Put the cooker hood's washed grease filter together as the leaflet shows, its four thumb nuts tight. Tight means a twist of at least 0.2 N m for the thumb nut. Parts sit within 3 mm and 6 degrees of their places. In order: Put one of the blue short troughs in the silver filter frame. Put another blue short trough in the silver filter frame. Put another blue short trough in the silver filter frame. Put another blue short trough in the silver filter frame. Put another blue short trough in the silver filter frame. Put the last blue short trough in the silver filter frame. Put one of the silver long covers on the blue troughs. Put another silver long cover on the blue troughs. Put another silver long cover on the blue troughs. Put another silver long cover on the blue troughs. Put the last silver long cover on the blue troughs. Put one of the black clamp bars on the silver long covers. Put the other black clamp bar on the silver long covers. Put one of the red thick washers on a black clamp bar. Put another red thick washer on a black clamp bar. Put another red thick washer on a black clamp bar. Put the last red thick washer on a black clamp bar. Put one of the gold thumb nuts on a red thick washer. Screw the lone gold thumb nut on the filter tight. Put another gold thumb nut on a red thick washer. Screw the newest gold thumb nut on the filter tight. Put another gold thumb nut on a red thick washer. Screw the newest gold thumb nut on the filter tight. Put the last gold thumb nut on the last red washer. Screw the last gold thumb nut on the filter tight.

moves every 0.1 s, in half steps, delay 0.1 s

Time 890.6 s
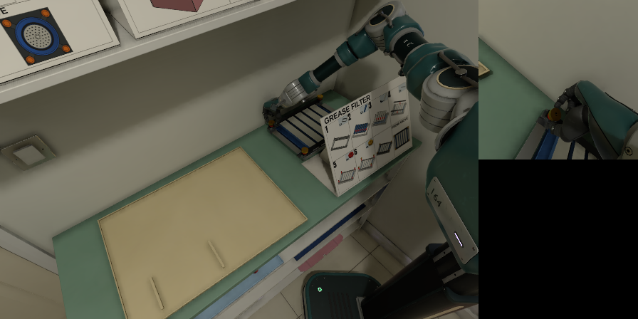C549 R521681462500600500432500574015t510525624i521566625m507545569r490542562l479541556e597575431

Rt493508500i507492500
Rt502510500i499491499
Rt508512499i494489497
Rt509511498i493489496
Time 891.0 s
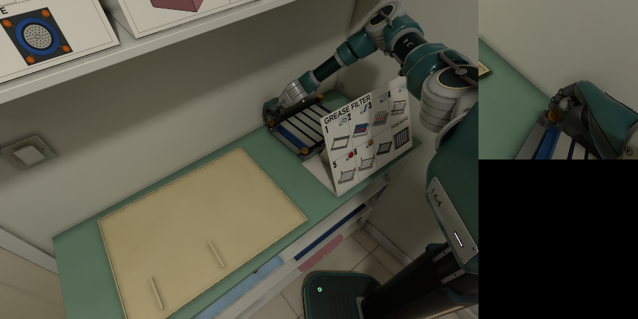C549 R521681462500600500432500574002t501534624i530558625m506545569r490542562l479541556e597575431

Rt510507499i495491497
Rt511507499i495491497
Rt511507498i494491496
Rt512508498
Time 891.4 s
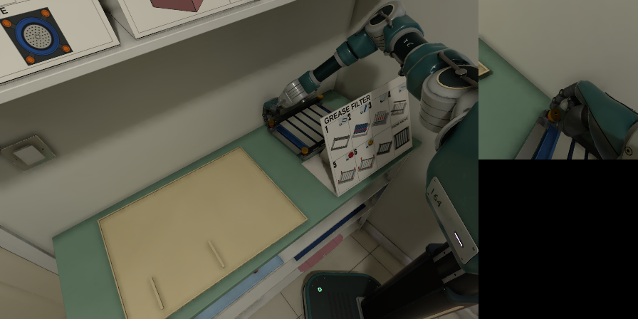C549 R521681462500600500432500574004t503533624i527559625m506545569r490542562l479541556e597575431

Rt512509497i493491496
Rt513510497i494490496
Ri494489496
Rt511513496
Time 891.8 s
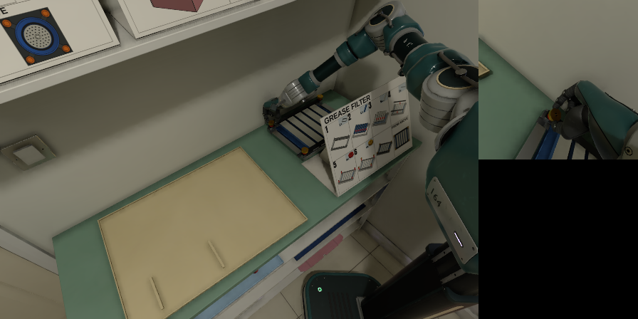C549 R521681462500600500432500574010t510528624i520563625m506545569r490542562l479541556e597575431

Ri499488496
Rt504500499i499501499
Rt502497499i499503499
Rt500498499i500503499
